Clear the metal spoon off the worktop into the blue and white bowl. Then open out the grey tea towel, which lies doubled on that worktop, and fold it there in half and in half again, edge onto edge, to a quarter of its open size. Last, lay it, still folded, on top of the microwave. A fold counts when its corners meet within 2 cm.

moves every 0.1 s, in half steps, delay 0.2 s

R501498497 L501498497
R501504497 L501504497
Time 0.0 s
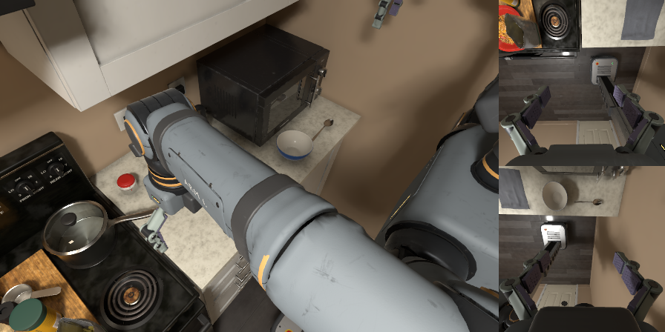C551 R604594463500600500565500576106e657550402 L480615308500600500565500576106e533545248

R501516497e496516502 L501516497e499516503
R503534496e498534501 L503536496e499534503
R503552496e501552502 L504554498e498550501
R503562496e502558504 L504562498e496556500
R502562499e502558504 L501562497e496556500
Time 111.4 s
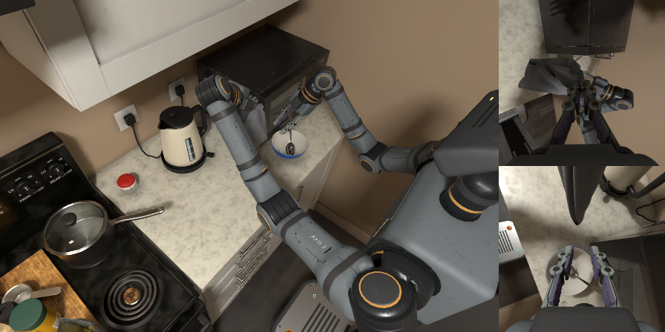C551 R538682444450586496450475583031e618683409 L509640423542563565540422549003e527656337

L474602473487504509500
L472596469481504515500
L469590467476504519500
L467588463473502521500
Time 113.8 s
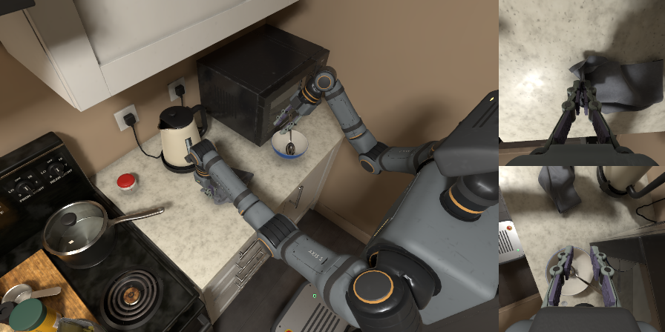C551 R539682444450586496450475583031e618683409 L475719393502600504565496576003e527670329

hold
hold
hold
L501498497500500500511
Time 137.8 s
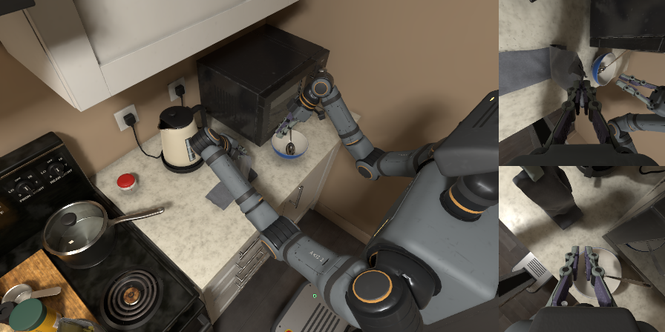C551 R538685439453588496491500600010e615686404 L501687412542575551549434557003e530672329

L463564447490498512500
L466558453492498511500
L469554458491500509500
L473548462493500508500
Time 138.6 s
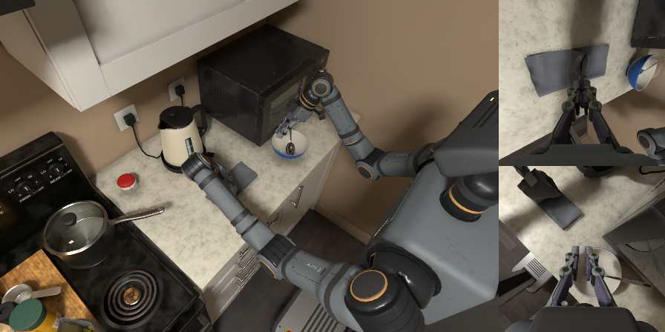C551 R538685439453588496491500600010e615686404 L490706399533584543555446564003e528680320

L475546466494500506500
L478544467494500506500
L480542470496500505500
L487528480
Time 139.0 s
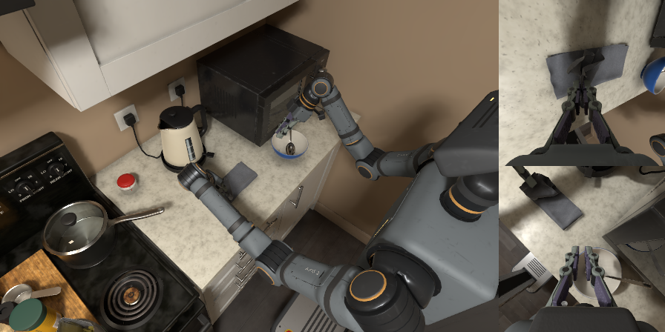C551 R538685439453588496491500600010e615686404 L485715393530587540556450566003e527682316

L493514488
hold
hold
hold
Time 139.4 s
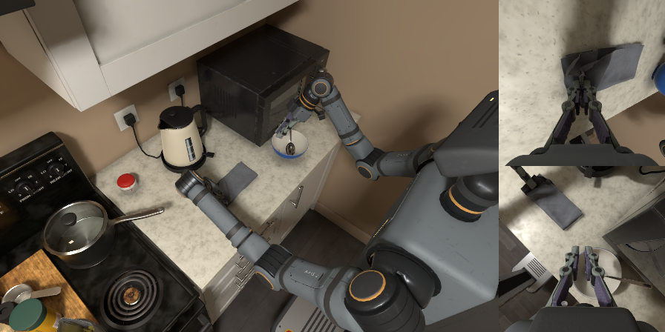C551 R538685439453588496491500600010e615686404 L483720390529588538557452567003e526683314

L502498499498500501500
L501498497
L495500491
L489502483500500500517
L487498480
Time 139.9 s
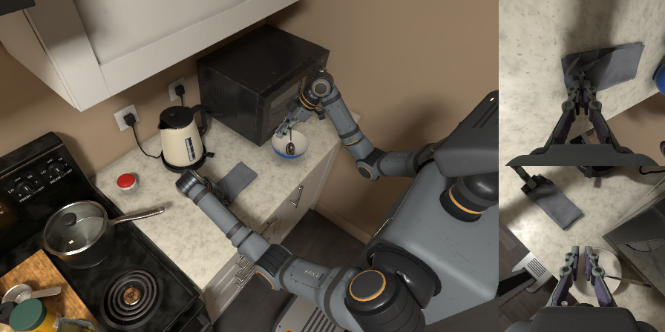C551 R538685439453588496491500600010e615686404 L483720390528588538557453567003e526683314

L488492482501500502519
L487488480497500506500
L482488475490500512500
L480490470486500516500
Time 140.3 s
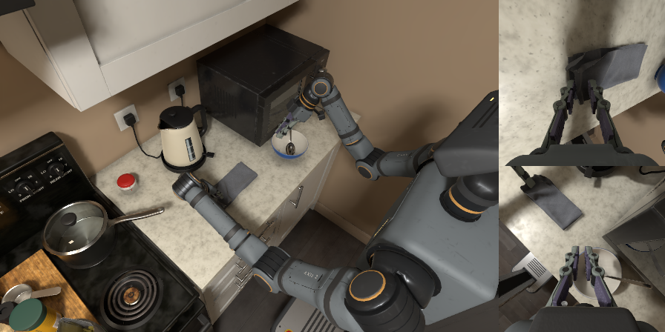C551 R538685439453588496491500600010e615686404 L480720387528588538557453567024e525683313

L477486469484498520500
L475472470484498525500
L474454473485498526500
L476438476485498531500
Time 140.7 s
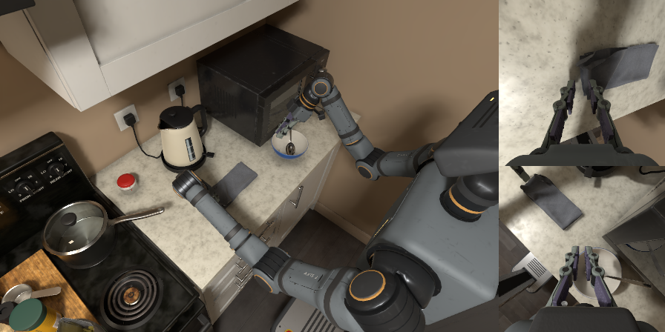C551 R538685439453588496491500600010e615686404 L477718383519593531561464570024e525683312

L478428480487496534500
L483422484485496535500
L484422488487496534500
L489428492487496532500
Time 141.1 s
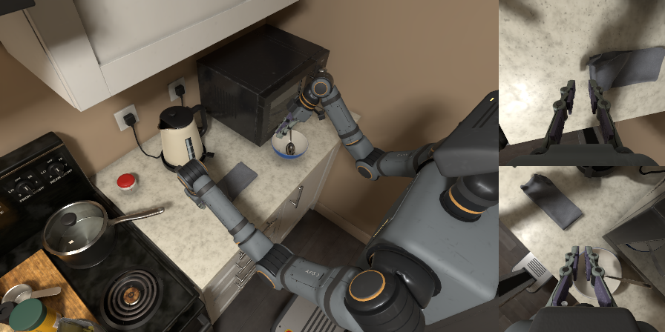C551 R538685439453588496491500600010e615686404 L473708379502597524565481574024e528683315

L492438493489496526500
L495458496492498518500
hold
hold
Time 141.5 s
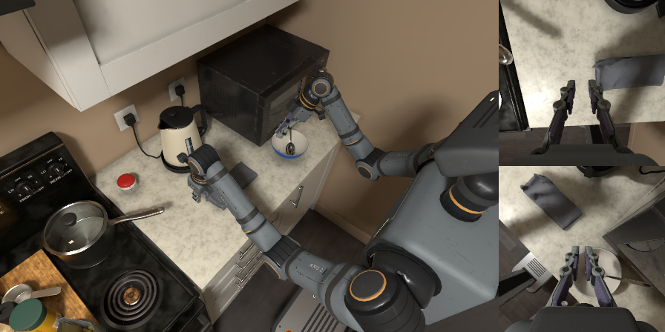C551 R538685439453588496491500600010e615686404 L471697378485597517565497576024e532682320

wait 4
L502500499
L502500499
hold
hold
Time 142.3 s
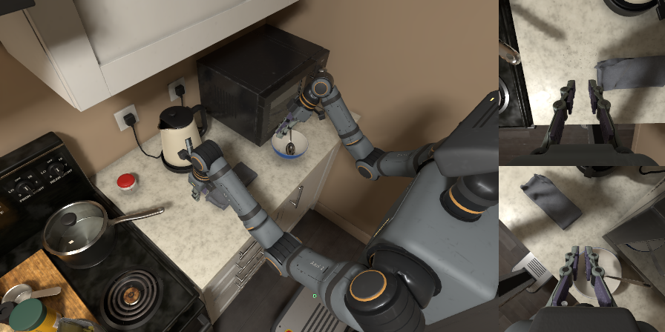C551 R538685439453588496491500600010e615686404 L470695378482597515565500576024e533681322

L512518510496500493500
L522538520492500484496
L533560532487500475500
L536568538485500472495
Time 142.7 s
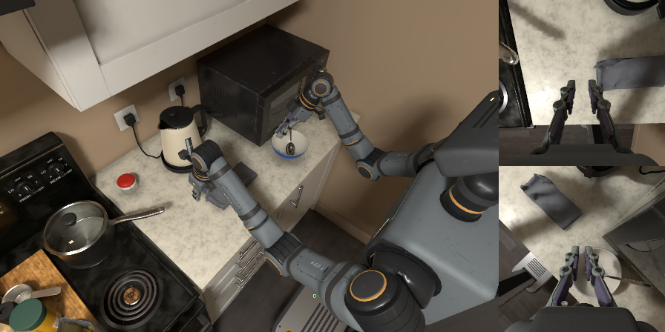C551 R538685439453588496491500600010e615686404 L471697379484598514565500576024e533681322

L538570537485500472500
L534568534487502475500
L529558525489500483500
L521550518493500490500
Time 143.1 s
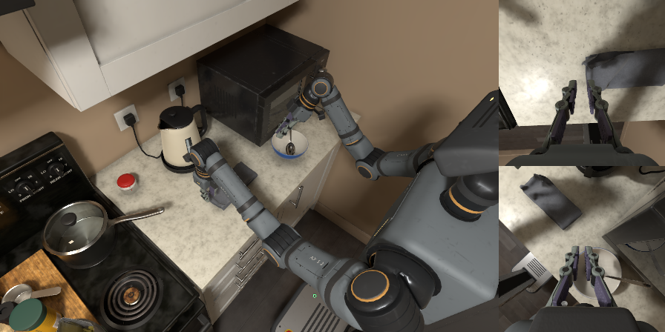C551 R538685439453588496491500600010e615686404 L476707384498600506565497576018e531677325

L515544515495500498500
L510540510496500502500
L501530511500500504500
L493516513501500506500
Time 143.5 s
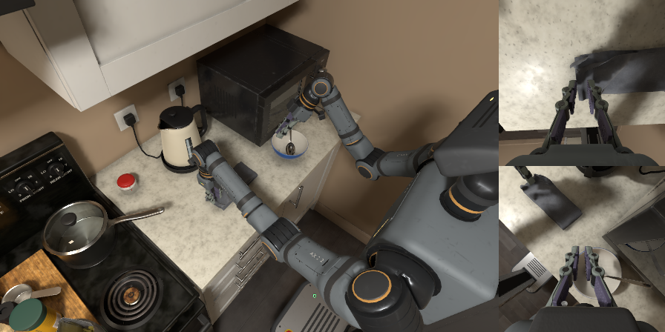C551 R538685439453588496491500600010e615686404 L480718389506600500565497576018e530673328

L485506515504500507500
L482500514504500507500
L482498514506500508500
L482496512
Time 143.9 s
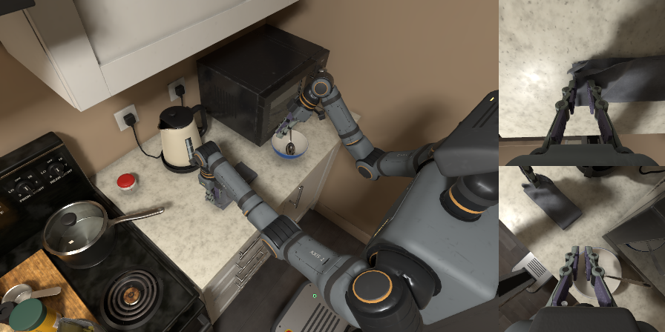C551 R538685439453588496491500600010e615686404 L479721391503600499565499576018e530672329

L482496514504500507500
L480496513504500507500
L482498514504500507500
L481498515
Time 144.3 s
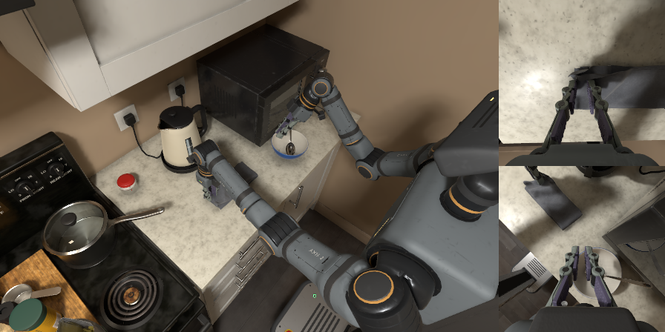C551 R538685439453588496491500600010e615686404 L476721394499600502565499576018e529670330

L482500514504500503500
L482500512504500503500
L484502508504500503500
L488502504503500505500
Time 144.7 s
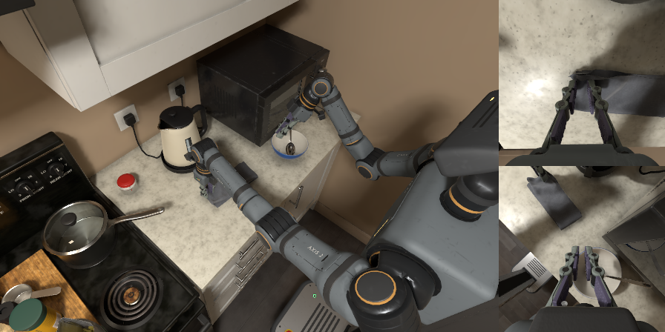C551 R538685439453588496491500600010e615686404 L472721397496600503565500576018e526666331

L491486500
L493466495505500504500
L492450484
L489444472504500503500
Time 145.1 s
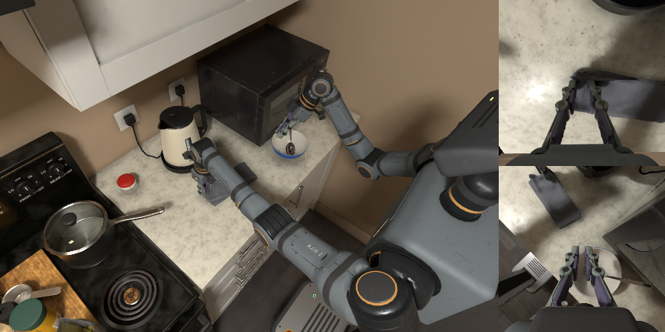C551 R538685439453588496491500600010e615686404 L470721399494600505565500576018e525663332

L485444456
L480444441
L479444430497500499500
L477446426
